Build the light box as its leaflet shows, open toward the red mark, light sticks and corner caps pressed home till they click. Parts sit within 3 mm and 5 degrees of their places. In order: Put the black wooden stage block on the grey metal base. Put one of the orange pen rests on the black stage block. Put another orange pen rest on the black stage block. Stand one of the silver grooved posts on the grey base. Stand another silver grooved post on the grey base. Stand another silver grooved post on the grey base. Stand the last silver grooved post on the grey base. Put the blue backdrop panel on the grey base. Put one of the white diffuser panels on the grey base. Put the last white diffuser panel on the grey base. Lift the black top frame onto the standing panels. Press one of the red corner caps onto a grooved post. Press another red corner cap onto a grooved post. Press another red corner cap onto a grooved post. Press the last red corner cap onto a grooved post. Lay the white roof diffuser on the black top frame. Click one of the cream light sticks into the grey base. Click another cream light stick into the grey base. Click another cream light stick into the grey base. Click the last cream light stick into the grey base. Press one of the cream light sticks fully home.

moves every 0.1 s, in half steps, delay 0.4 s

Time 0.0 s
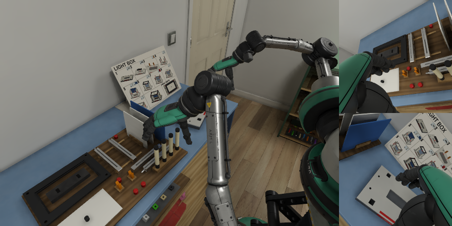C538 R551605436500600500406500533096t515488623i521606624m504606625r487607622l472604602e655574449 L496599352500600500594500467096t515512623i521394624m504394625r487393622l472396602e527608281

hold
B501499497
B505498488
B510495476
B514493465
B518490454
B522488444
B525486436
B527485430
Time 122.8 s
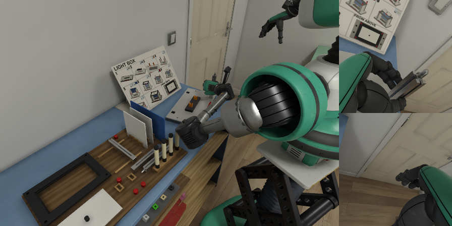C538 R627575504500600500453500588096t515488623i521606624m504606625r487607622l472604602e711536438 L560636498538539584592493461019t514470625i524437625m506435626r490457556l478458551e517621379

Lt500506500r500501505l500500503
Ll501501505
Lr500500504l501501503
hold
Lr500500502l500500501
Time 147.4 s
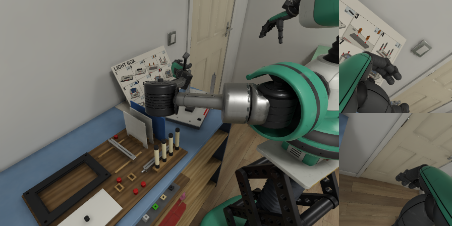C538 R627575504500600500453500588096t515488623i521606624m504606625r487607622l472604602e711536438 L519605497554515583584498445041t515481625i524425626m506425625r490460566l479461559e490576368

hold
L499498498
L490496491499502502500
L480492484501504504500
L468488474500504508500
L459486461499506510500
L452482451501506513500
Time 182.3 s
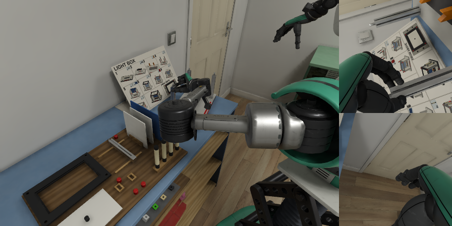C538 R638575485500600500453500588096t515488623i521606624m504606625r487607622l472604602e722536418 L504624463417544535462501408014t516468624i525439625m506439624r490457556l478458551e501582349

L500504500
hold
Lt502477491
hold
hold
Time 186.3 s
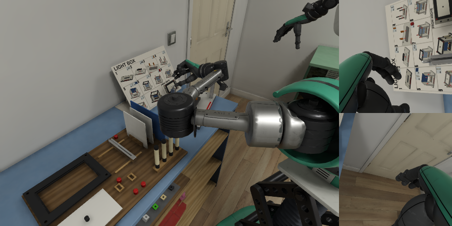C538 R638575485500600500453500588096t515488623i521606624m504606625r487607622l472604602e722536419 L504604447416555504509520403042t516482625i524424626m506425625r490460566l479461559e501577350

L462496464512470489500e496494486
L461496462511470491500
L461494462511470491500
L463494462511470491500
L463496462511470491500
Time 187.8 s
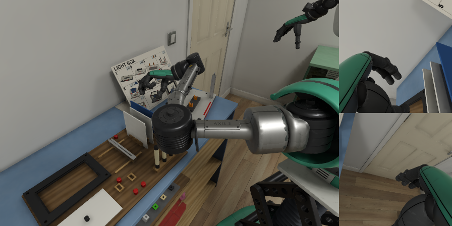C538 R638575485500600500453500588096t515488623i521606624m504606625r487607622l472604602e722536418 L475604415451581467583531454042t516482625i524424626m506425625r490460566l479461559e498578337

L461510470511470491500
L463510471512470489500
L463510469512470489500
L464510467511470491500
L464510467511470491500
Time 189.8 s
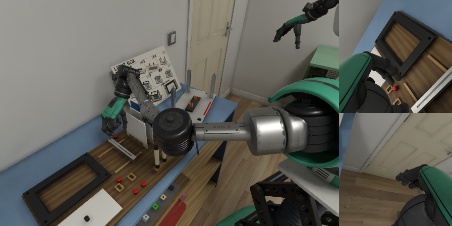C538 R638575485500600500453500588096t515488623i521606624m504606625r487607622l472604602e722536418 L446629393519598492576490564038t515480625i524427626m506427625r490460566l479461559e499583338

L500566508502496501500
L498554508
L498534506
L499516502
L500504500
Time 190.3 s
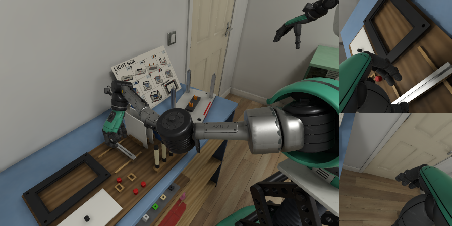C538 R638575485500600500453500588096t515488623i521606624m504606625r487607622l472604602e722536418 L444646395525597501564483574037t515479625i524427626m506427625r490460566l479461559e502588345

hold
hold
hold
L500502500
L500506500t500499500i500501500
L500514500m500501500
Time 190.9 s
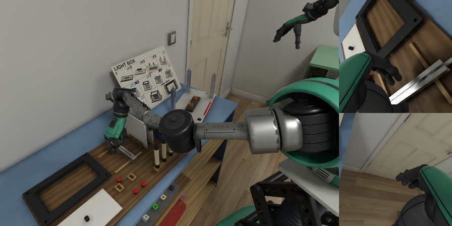C538 R638575485500600500453500588096t515488623i521606624m504606625r487607622l472604602e722536418 L444652396524597502564482574037t515479625i524427626m506427625r490460566l479461559e503591348

L500520500t500498500i500501500m500502500
L499524502t500499500
L499522502
L500516500
L500508500
L500504500
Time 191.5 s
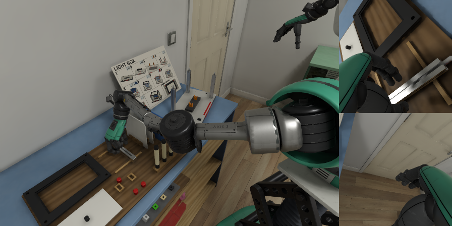C538 R638575485500600500453500588096t515488623i521606624m504606625r487607622l472604602e722536418 L444656396524597502564482575034t515478625i524428626m506429625r490460566l479461559e504592349

hold
hold
hold
Lt500494500i500507500m500505500
Lt500488500i500513500m500511500
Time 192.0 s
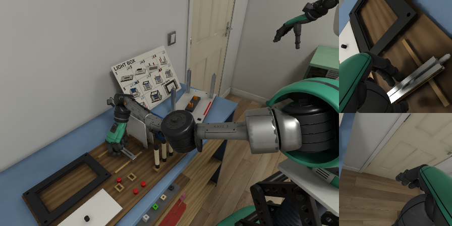C538 R638575485500600500453500588096t515488623i521606624m504606625r487607622l472604602e722536418 L444659396524597502564482574034t515478625i524429626m506429625r490460566l479461559e504593350

Lt500496499i500503499m500502499
Lt501489497i499506498m500505498r500500498l500500498
Lt501482494i498508497m499507497r500500497
Lt502479493i498511497m499510497r500500497l501500497
Lr500500497
Li499511496r500500497l501499497
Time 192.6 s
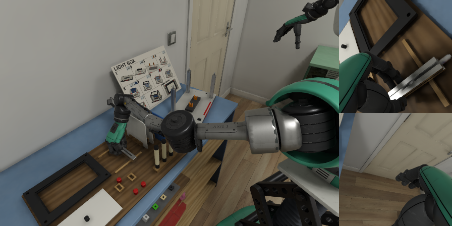C538 R638575485500600500453500588096t515488623i521606624m504606625r487607622l472604602e722536418 L444659396524597502564483574020t515471624i524436625m506435625r490460566l479461559e504593350

Lr500500497
Lm500509496r500500497l500500498
Lr500499497l500500498
L500498500
L500496500
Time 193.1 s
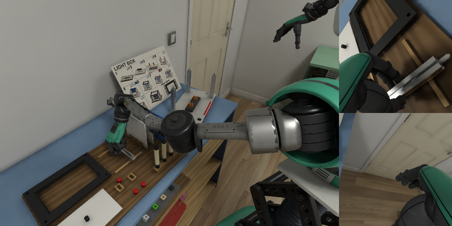C538 R638575485500600500453500588096t515488623i521606624m504606625r487607622l472604602e722536418 L444659396524597502564483574015t515467624i524438625m506437624r490460561l480460555e504593350

L500490500t502480493i498510497r499499498l500499499
L500478500
L502464501
L504454499r500498499l500499499
L507442496502502501500e485476471
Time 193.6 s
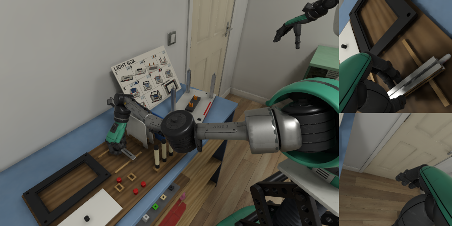C538 R638575485500600500453500588096t515488623i521606624m504606625r487607622l472604602e722536418 L444659396524597502564483574015t515468624i524438625m506438624r490459558l479460552e504593350

L511428491504504501500
L513420485504504499500
L515416485506502500500
L514414487506502500500
L512416489506504500500
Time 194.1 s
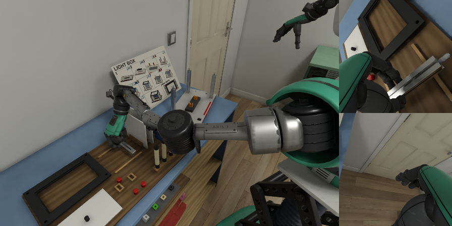C538 R638575485500600500453500588096t515488623i521606624m504606625r487607622l472604602e722536418 L445647396524597502565482574015t515467624i524437625m506438624r490457556l478458551e502590346

L514418494506504500500
L521418498508506500500
L529422506514510502500
L537430517520512504500
L543438523524514505500e499480466
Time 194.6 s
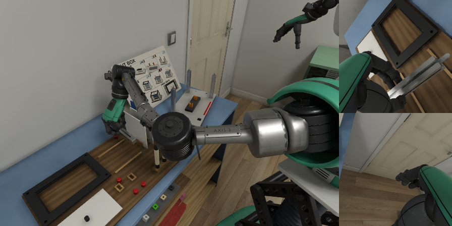C538 R638575485500600500453500588096t515488623i521606624m504606625r487607622l472604602e722536418 L448625392523597507568479570015t515467624i523437625m506438624r490457556l478458551e499583335

L547442526524516505500
L547444526526516503500
L547446526526516503500
L543448523524514505500
L536456521520512504500
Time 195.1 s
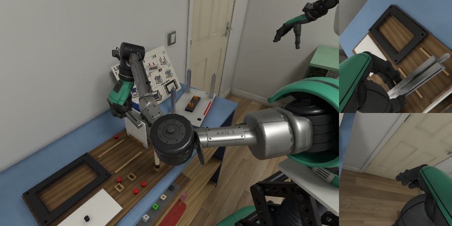C538 R638575485500600500453500588096t515488623i521606624m504606625r487607622l472604602e722536418 L457606397521596521575471559015t515467624i523437625m506438624r490457556l478458551e498578327

L525468515514508502500
L512482508506504500500
L503492503
hold
L501498498
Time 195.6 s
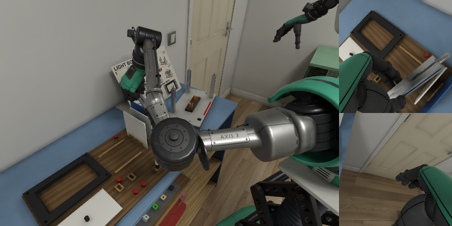C538 R638575485500600500453500588096t515488623i521606624m504606625r487607622l472604602e722536419 L469593403521590537583464542015t515467624i523437625m506438624r490457556l478458551e498575320

hold
Lt501481493i499511496
hold
hold
L501500502502502501500
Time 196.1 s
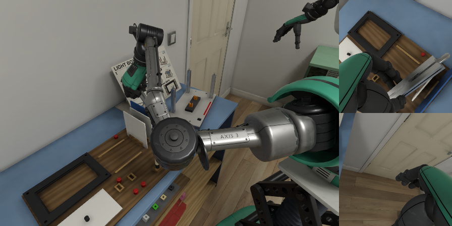C538 R638575485500600500453500588096t515488623i521606624m504606625r487607622l472604602e722536418 L470592404521590538584463540015t515467624i523437625m506438624r490457556l478458551e498575320

L505502505502504499500
L515508515505510497500
L525514528507518498500
L534518535509524496500
L540520541512528495500
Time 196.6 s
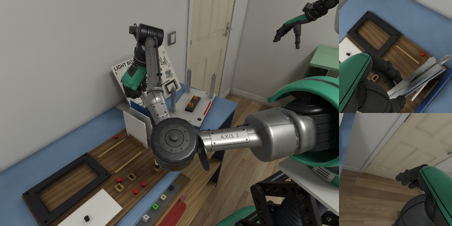C538 R638575485500600500453500588096t515488623i521606624m504606625r487607622l472604602e722536418 L470592404522590539584463539015t515468624i524438625m506437624r490457556l478458551e498575320

L542520543512530495500
L542522543512530495500
L540522543514530496500
L542522543514530496500e499506504
L542520543514530496500
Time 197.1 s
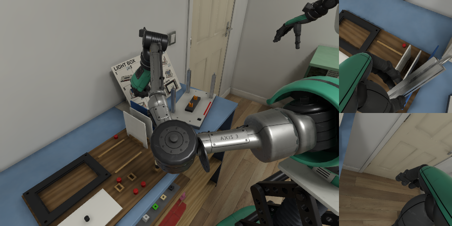C538 R638575485500600500453500588096t515488623i521606624m504606625r487607622l472604602e722536418 L478597413533586540588457519015t515467624i524438625m506437624r490457556l478458551e499577320

L544518542514530494500
L549516541516528494500
L552516536519526493500
L556516530519526493500t503481493i498510497
L554516528521526493500
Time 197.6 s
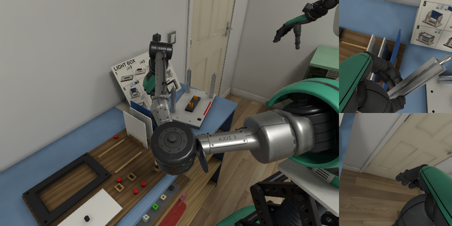C538 R638575485500600500453500588096t515488623i521606624m504606625r487607622l472604602e722537419 L490603425547579538588453489015t514467624i524438625m506437624r490457556l478458551e499579322

L554516530521524493500
L554514530519524491500
L556512530519524491500
L556510529521522491500
L557508525525520493500
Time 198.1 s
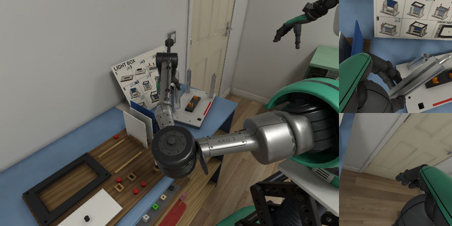C538 R638575485500600500453500588096t515488623i521606624m504606625r487607622l472604602e722536418 L505607434562569537578452460015t515467624i524438625m506437624r490457556l478458551e499583322

L556506522527518491500
L554504522528516489500
L554504522528514489500
L555504520528512489500
L553504519528510489500e507520498
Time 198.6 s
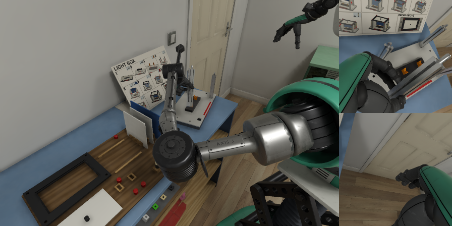C538 R638575485500600500453500588096t515488623i521606624m504606625r487607622l472604602e722536418 L521610442574557536564458436015t515467624i524438625m506437624r490457556l478458551e500589324

L546502515528504489500
L538502511530498490500
L535502510530494490500
L532504511529492492500
L523510509525486493500
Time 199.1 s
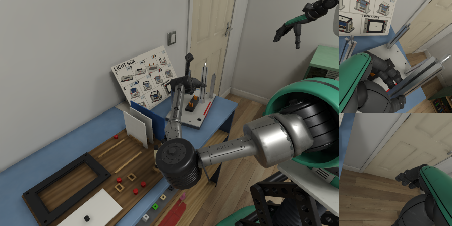C538 R638575485500600500453500588096t515488623i521606624m504606625r487607622l472604602e722536418 L536610447583540539552471419015t515467624i524438625m506437624r490457556l478458551e502595324

L513516504523482494500
L506518500520478497500
L499520496517474499500
L490526493513470499500
L482532489508468502500
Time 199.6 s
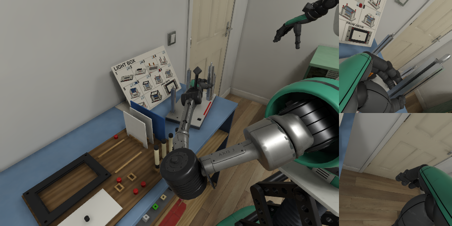C538 R638575485500600500453500588096t515488623i521606624m504606625r487607622l472604602e722536418 L543612451581521554557488419015t515467623i524438625m506437624r490457556l478458551e505601321

L479538486503468505500
L478542483500468506500
L480544484498472506500
L484544489497478503500
L489540495498486501500t503482494i498511496m500510496
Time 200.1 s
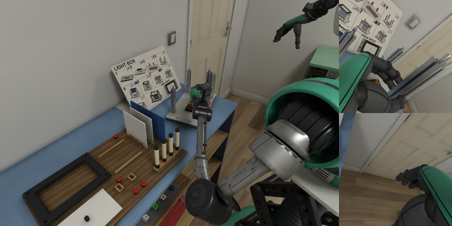C538 R638575485500600500453500588096t515488623i521606624m504606625r487607622l472604602e722536418 L541618449565514574575497434015t515467623i524438625m506437624r490457556l478458551e521622315

L494534498
L496522499499498502500
L498510499
hold
hold
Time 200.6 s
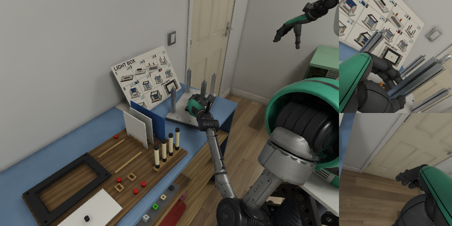C538 R638575485500600500453500588096t515488623i521606624m504606625r487607622l472604602e722536418 L536629447549517585587500450015t515467624i524438625m507438624r490457556l478458551e543635311

hold
L501500498
L499502498
L497508497
L495514495498502499500
L497518495
L497518495499502498500
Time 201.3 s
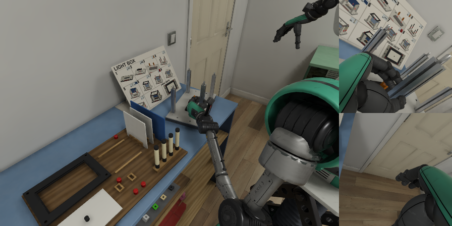C538 R638575485500600500453500588096t515488623i521606624m504606625r487607622l472604602e722536418 L536632447549518585587500450015t515468624i524438625m507438624r490457556l478458551e544636310

L499516496
L499514496498502499500
L501512498
L500508500
L499506502
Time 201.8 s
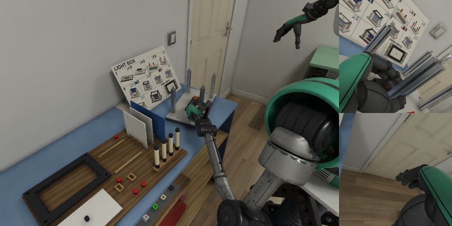C538 R638575485500600500453500588096t515488623i521606624m504606625r487607622l472604602e722536418 L535636446550518585586499449015t515468624i524438625m507438624r490457556l478458551e542635309

hold
hold
hold
hold
L500500500
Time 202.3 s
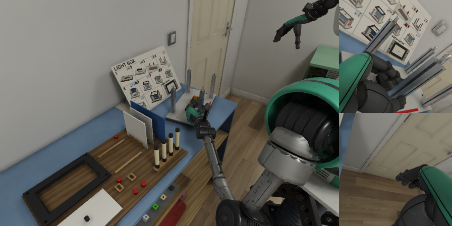C538 R638575485500600500453500588096t515488623i521606624m504606625r487607622l472604602e722536418 L535639445551519584586498449015t515468624i524438625m507438624r490457556l478458551e542634309

L500502500
L500504500
hold
L501502498
L501502498
L500502500
hold
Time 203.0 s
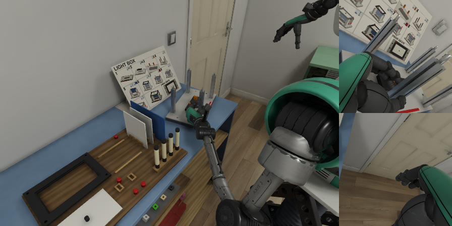C538 R638575485500600500453500588096t515488623i521606624m504606625r487607622l472604602e722536418 L535640446551519584586498449015t515468624i524438625m507438624r490457556l478458551e542634309

hold
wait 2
Lt504481493m499509496
hold
hold
L500500500
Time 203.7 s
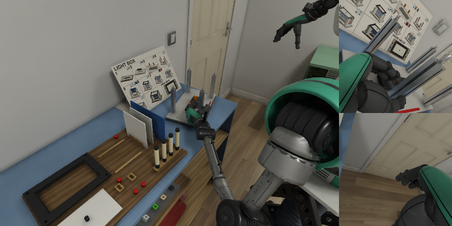C538 R638575485500600500453500588096t515488623i521606624m504606625r487607622l472604602e722536418 L535640446551519584586498449015t515468624i524438625m507438624r490457556l478458551e542635309

L500502500
hold
hold
hold
Lt502478492i498512496m499510496
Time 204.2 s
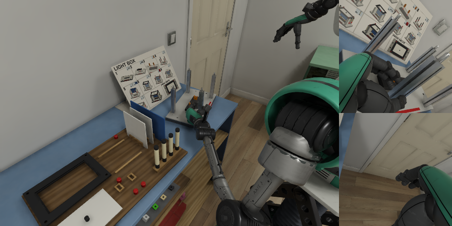C538 R638575485500600500453500588096t515488623i521606624m504606625r487607622l472604602e722536418 L535640446551519584586498449015t516468624i523438625m506438624r490457556l478458551e542635309

Lt502477492
hold
L501498498
hold
L500498500t502479492
hold
L500496500t502481493i499511496m500509496
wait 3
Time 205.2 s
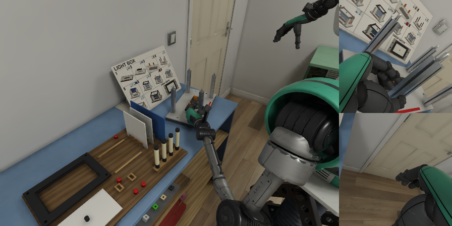C538 R638575485500600500453500588096t515488623i521606624m504606625r487607622l472604602e722536418 L535640445551519584586498449014t515467624i523438625m505438624r490457556l478458551e542635309

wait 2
L500498500
L500498500502500501500
hold
L500498500501500502500
L500498500501500502500
hold
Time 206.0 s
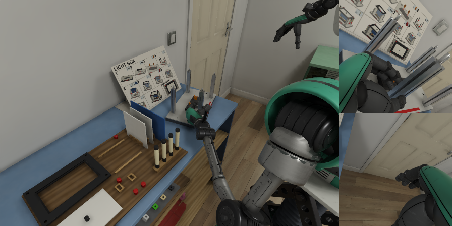C538 R638575485500600500453500588096t515488623i521606624m504606625r487607622l472604602e722536418 L535640445551519584586498449015t515468624i524438625m506438624r490457556l478458551e542635309

L500498500501500502500
L501498498503502503500
L501498498
hold
hold
hold
